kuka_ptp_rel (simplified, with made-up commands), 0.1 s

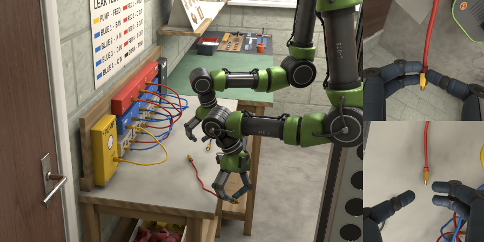R joints -19 -7 98 -7 -113 -13, 400 -120 938, 27 12 -96, 81 50 29, 24, tips 0 -21 129, 12 20 131, -12 20 130. L joints -15 -23 106 11 -114 60, 242 217 923, -1 41 -91, -80 -55 -24, 4, tips 0 11 127, 12 -10 130, -12 -11 131. Torso joints 836. Base. Camera 185 1244 1614, 18 -90 -40, -98 -21 2

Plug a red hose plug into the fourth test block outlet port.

R: PTP_REL {A1 -0.23, A2 0.01, A3 -0.05, A4 0.14, A5 0.01, A6 0.69}
R: GRIP(24.2)
L: GRIP(0.0)
